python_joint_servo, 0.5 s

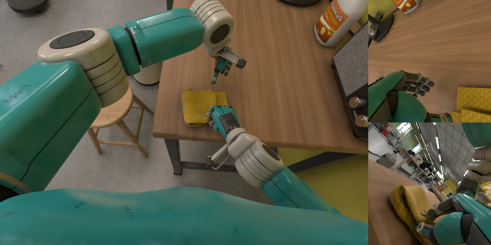R joints -1 35 -39 122 -20 -29 48, 306 -41 20, 46 29 -83, 76 35 55, 5, tips 12 21 83, 14 35 83, 3 36 84, -9 32 81, -18 30 72. L joints 76 4 -81 61 65 -65 25, 404 -59 54, -27 6 -96, -79 56 26, 40, tips 9 -6 83, 14 -56 83, 2 -56 83, -8 -56 80, -18 -58 72. Torso joints 308. Camera 107 4 414, 41 4 -91, 8 -100 0
right.servo_j([-0.021, 0.613, -0.689, 2.124, -0.353, -0.507, 0.838])
right.gripper.move(0.005)
right.move_thumb(0.012, 0.021, 0.083)
right.move_index(0.014, 0.035, 0.083)
right.move_middle(0.003, 0.036, 0.084)
right.move_ring(-0.009, 0.032, 0.081)
right.move_little(-0.018, 0.030, 0.072)
left.servo_j([1.335, 0.063, -1.418, 1.069, 1.143, -1.126, 0.440])
left.gripper.move(0.040)
left.move_thumb(0.009, -0.006, 0.083)
left.move_index(0.014, -0.056, 0.083)
left.move_middle(0.002, -0.056, 0.083)
left.move_ring(-0.008, -0.056, 0.080)
left.move_little(-0.018, -0.058, 0.072)
torso.move(0.308)

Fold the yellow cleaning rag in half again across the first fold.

right.servo_j([-0.077, 0.571, -0.629, 2.161, -0.430, -0.471, 0.853])
right.gripper.move(0.000)
right.move_thumb(0.014, 0.050, 0.067)
right.move_index(0.012, 0.017, 0.075)
right.move_middle(0.003, 0.025, 0.079)
right.move_ring(-0.007, 0.026, 0.079)
left.servo_j([1.335, 0.064, -1.418, 1.071, 1.143, -1.127, 0.442])
